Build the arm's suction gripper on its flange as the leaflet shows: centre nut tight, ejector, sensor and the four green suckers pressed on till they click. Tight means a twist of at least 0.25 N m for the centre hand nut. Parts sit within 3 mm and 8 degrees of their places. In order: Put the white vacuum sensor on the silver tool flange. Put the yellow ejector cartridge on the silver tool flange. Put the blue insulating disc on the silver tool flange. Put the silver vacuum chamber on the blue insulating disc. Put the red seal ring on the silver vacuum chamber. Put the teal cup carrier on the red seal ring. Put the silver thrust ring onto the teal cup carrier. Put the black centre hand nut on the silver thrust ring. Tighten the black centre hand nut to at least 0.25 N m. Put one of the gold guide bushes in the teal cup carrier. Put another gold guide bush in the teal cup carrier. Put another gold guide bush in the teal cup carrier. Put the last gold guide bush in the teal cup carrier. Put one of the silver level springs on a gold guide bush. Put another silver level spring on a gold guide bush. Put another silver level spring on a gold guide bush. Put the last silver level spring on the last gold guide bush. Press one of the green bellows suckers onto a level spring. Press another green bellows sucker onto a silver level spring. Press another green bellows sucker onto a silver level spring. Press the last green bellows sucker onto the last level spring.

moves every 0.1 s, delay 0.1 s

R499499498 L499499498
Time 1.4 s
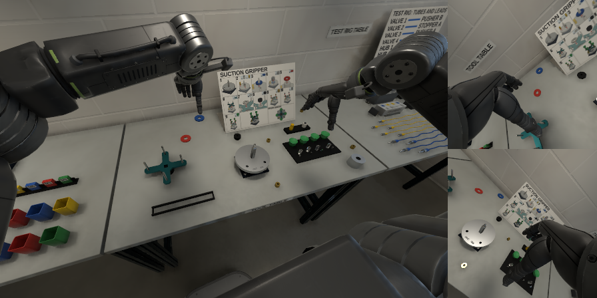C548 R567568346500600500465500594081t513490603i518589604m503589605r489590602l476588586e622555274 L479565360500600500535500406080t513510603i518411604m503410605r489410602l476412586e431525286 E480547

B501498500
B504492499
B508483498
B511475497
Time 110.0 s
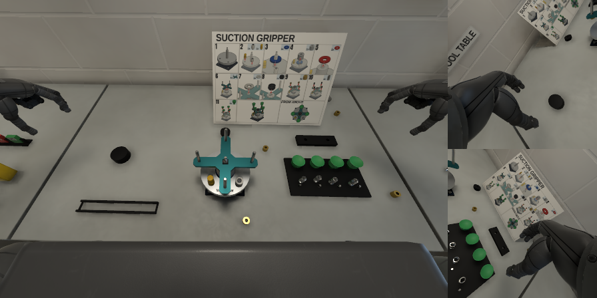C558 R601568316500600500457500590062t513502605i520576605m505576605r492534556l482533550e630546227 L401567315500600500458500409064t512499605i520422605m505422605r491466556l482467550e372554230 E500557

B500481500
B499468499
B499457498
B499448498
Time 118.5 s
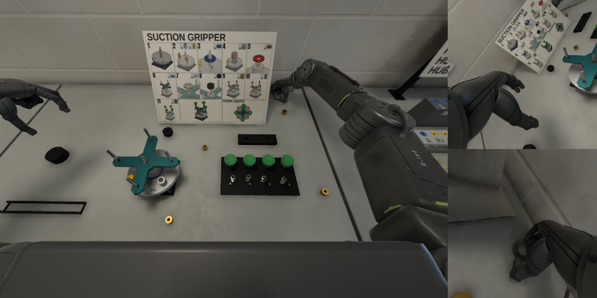C558 R560623399500600499450501586025t513513591i513564591m505537562r492534556l482532550e581566307 L401567315500600500458500409064t512499605i520422605m505422605r491466556l482467550e372554229 E500557

R501495498t500507499i501494499m500500497
R501491498t500506499r500500497
R501487498m500500497l501500498
R500479498t500503499i500497499r500500498l500500498
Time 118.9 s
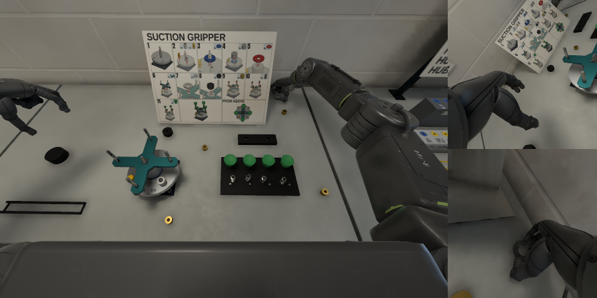C558 R561621398501600499450501586023t513515591i514563591m505537559r492534553l482533547e582565307 L401567315500600500458500409064t512499605i520422605m505422605r491466556l482467550e372554229 E500557

R500470496m500500497r500500498e512483498
R500461485r500500498l500501499
R499457470r500501498l500501499
R498459453
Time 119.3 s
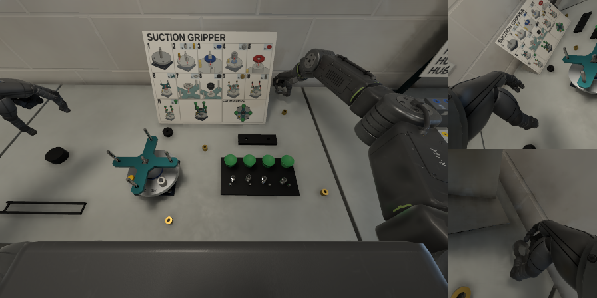C558 R560611395501600500450501586023t513515590i513564591m505537556r492534551l482534546e591559304 L401567315500600500458500409064t512499605i520422605m505422605r491466556l482467550e372554229 E500557

R497464441t501504499i501495499m500500499l500500499
R497469435m500500498r500501498l500500499
R496472433t501505499i501494498l500501498e545483460
R496474432t500506499m500501498
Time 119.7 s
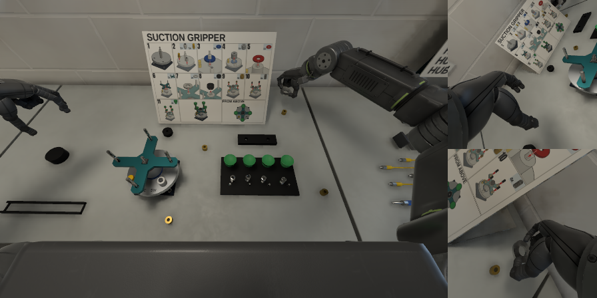C558 R559600377501600500450500586023t514515590i514563591m505537554r492535549l482534544e608553292 L401567315500600500458500409064t512499605i520422605m505422605r491466556l482467550e372554229 E500557

R494475432i501493498r500501498
R488475433t500507498
R480475437t501508498i501492498
R468477444499497500500
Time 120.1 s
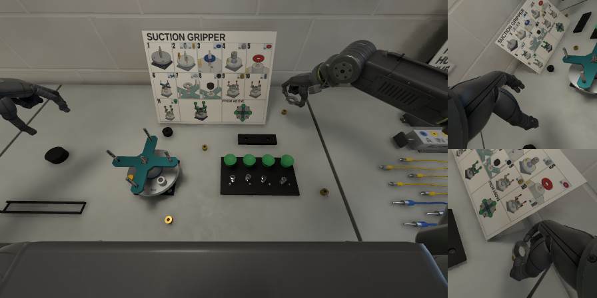C558 R555591356501600500450500586023t513515591i514563591m505538553r492536547l482535543e618549280 L401567315500600500458500409064t512499605i520422605m505422605r491466556l482467550e372554230 E500557

R456480453499494500500
R445483462499490500500
R439485470499486500500e481492525
R436486474499483501500e475493532
